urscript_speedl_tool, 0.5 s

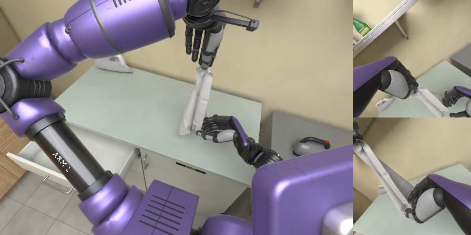R 169 746 558, -86 40 31, 36 5 93, 33, tips 26 52 218, 37 111 219, 7 112 219, -22 113 213, -48 116 191. L 136 413 622, 3 100 8, -34 9 -94, 0, tips 25 -72 218, 38 -89 220, 7 -88 219, -22 -88 213, -48 -92 191. Camera 1807, 4 77 64, 100 -6 0

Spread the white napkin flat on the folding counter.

speedl(in_tool([0.000, 0.001, 0.021, 0.00, 0.00, 0.00]), a=5) # right
rq_move(204) # right
set_thumb([0.000, 0.000, 0.000]) # right
set_index([0.000, 0.000, 0.000]) # right
set_middle([0.000, 0.000, 0.000]) # right
set_ring([0.000, 0.000, 0.000]) # right
set_little([0.000, 0.000, 0.000]) # right
speedl(in_tool([0.000, 0.000, 0.000, 0.00, 0.00, 0.00]), a=5) # left
rq_move(255) # left
set_thumb([0.000, 0.000, 0.000]) # left
set_index([0.000, 0.000, 0.000]) # left
set_middle([0.000, 0.000, 0.000]) # left
set_ring([0.000, 0.000, 0.000]) # left
set_little([0.000, 0.000, 0.000]) # left
